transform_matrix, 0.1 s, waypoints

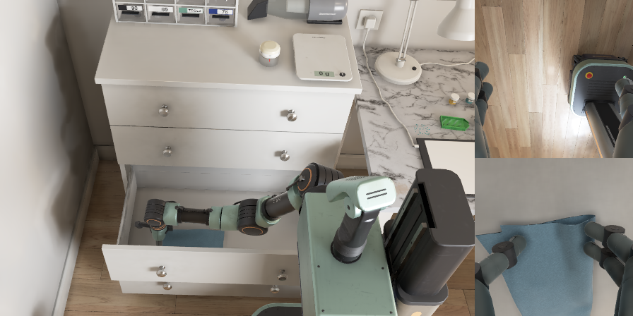R 538 -385 365, 0 -16 -99, -2 -99 16, 60, tips 0 -38 145, 12 39 146, -12 39 146. L 410 362 853, 0 0 -100, 0 -100 0, 126, tips 0 75 145, 12 -74 147, -12 -74 147. Camera 332 583 2006, -3 -64 -77, -100 -1 4
right matrix: 1.000 -0.023 -0.004 0.538 -0.023 -0.986 -0.163 -0.385 0.000 0.164 -0.987 0.365; gripper: 0.060; thumb: 0.000 -0.038 0.145; index: 0.012 0.039 0.146; middle: -0.012 0.039 0.146
left matrix: 1.000 -0.001 -0.002 0.410 -0.001 -1.000 0.000 0.362 -0.002 0.000 -1.000 0.853; gripper: 0.126; thumb: 0.000 0.075 0.145; index: 0.012 -0.074 0.147; middle: -0.012 -0.074 0.147

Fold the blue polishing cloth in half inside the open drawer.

right matrix: 1.000 -0.031 -0.004 0.538 -0.031 -0.995 -0.100 -0.380 -0.001 0.100 -0.995 0.360; gripper: 0.020; thumb: 0.000 -0.016 0.141; index: 0.012 0.020 0.144; middle: -0.012 0.020 0.144
left matrix: 1.000 -0.001 -0.001 0.410 -0.001 -1.000 0.000 0.362 -0.001 0.000 -1.000 0.853
